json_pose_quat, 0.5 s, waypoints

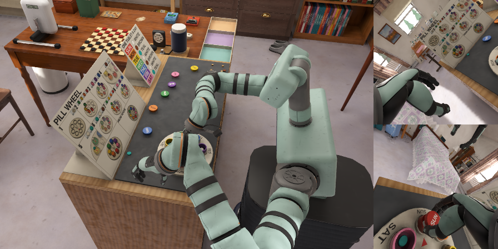R 472 101 68, 0 0 -100, 67 74 0, 33, tips 13 17 105, 18 62 105, 4 63 105. L 510 300 209, 0 0 -100, -100 7 0, 45, tips 13 -11 105, 18 -69 106, 3 -68 105. Camera 325 713 881, 15 -68 -72, -98 -22 1
{"right": {"position": [0.472, 0.101, 0.068], "rotation": [0.002, 0.358, 0.934, 0.002], "gripper": 0.033, "thumb": [0.013, 0.017, 0.105], "index": [0.018, 0.062, 0.105], "middle": [0.004, 0.063, 0.105]}, "left": {"position": [0.510, 0.300, 0.209], "rotation": [0.003, 0.682, -0.732, 0.000], "gripper": 0.045, "thumb": [0.013, -0.011, 0.105], "index": [0.018, -0.069, 0.106], "middle": [0.003, -0.068, 0.105]}}

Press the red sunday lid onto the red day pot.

{"right": {"position": [0.472, 0.099, 0.067], "gripper": 0.018, "thumb": [0.013, 0.027, 0.103], "index": [0.018, 0.056, 0.104], "middle": [0.003, 0.059, 0.104]}, "left": {"gripper": 0.046, "thumb": [0.013, -0.010, 0.105], "middle": [0.003, -0.069, 0.106]}}
